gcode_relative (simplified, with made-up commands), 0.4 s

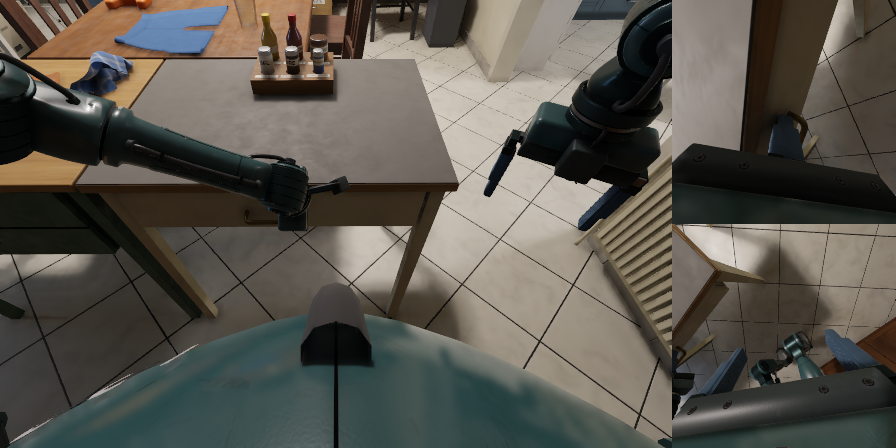R 380 -269 871, 0 0 -100, -50 -87 0, 110. L 528 76 695, 57 1 -82, -82 0 -57, 0. Base. Head 0 52. Camera 104 0 1177, 62 0 -79, 0 -100 0

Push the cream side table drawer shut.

T2 G91 G1 X-33.6 Y1.0 Z23.9 A-0.6 B1.4 C-0.5 S0.0
